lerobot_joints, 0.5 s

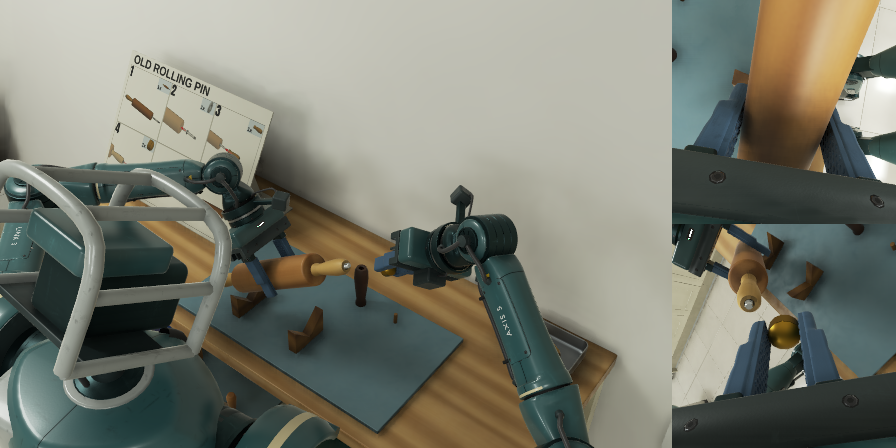R joints 84 59 -56 107 -64 76 -162, 447 -151 1144, 17 71 -68, 61 -62 -50, 24. L joints 94 41 -89 97 -62 67 -47, 462 59 1008, -9 -57 -82, -99 15 0, 54. Torso joints 370. Base. Camera -371 -533 1957, 67 39 -63, 50 -87 -1
{"right_j1.pos": 84.1, "right_j2.pos": 58.5, "right_j3.pos": -55.5, "right_j4.pos": 107.2, "right_j5.pos": -63.5, "right_j6.pos": 76.0, "right_j7.pos": -161.8, "right_grip.pos": 22, "left_j1.pos": 93.8, "left_j2.pos": 40.5, "left_j3.pos": -89.2, "left_j4.pos": 96.9, "left_j5.pos": -62.1, "left_j6.pos": 67.5, "left_j7.pos": -46.8, "left_grip.pos": 49, "t1.pos": 369.8, "forward.pos": 0.0, "left.pos": 0.0, "turn_left.pos": 0.0}

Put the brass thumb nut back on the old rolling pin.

{"right_j1.pos": 79.8, "right_j2.pos": 58.5, "right_j3.pos": -52.1, "right_j4.pos": 109.8, "right_j5.pos": -59.2, "right_j6.pos": 70.3, "right_j7.pos": -168.8, "right_grip.pos": 0, "left_j1.pos": 94.0, "left_j2.pos": 40.6, "left_j3.pos": -89.2, "left_j4.pos": 96.9, "left_j5.pos": -62.0, "left_j6.pos": 67.6, "left_j7.pos": -46.7, "left_grip.pos": 40, "t1.pos": 370.0, "forward.pos": -0.3, "left.pos": -0.1, "turn_left.pos": 0.0}
